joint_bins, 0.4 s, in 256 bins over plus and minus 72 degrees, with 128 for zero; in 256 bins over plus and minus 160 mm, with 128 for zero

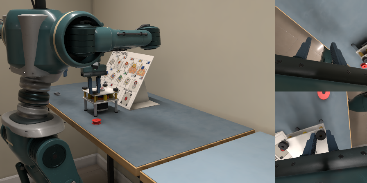R joints 89 3 -99 109 -94 82 -148, 295 65 124, 1 -1 -100, -97 26 -1, 26. L joints 66 95 -70 132 89 -85 -123, 296 374 162, 0 0 -100, 34 -94 0, 50. Torso joints 471. Base. Camera -480 -1050 455, 67 71 -24, 73 -69 0

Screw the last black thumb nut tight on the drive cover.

128 128 128 128 128 128 128 52 128 128 128 128 128 128 128 116 128 128 128 128
